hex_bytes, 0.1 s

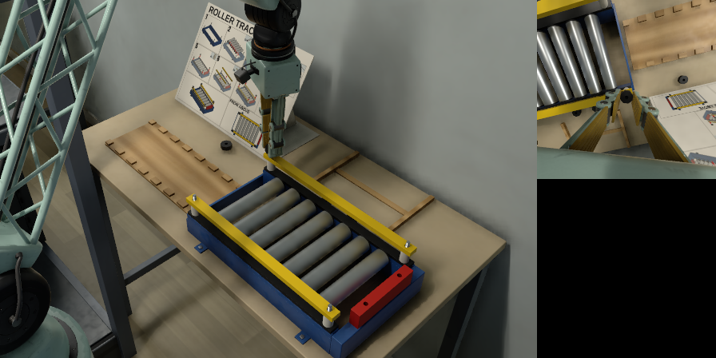R 11 845 1114, 0 100 0, -36 0 93, 29. Camera 990, 0 65 76, 100 0 0

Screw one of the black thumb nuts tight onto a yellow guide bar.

80080080B80080093EE16
